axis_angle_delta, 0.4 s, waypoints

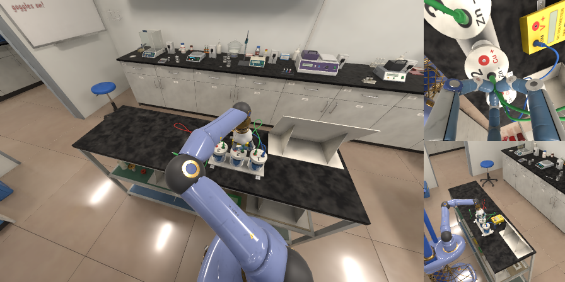R 516 135 143, 15 -18 -97, 61 -76 23, 5, tips 0 -10 131, 10 6 132, -9 5 132. Base. Head 15 47. Camera 17 172 705, 66 18 -73, 26 -97 0

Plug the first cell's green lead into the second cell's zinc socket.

position: 0.0 0.1 -1.1; rotation: -0.25 -0.70 0.67 0.1; gripper: 0.0; thumb: 0.0 1.1 -0.8; index: -1.7 -1.0 -1.4; middle: 1.7 -0.9 -1.4
base: 0.0 0.0 0.0
head: -0.1 0.0
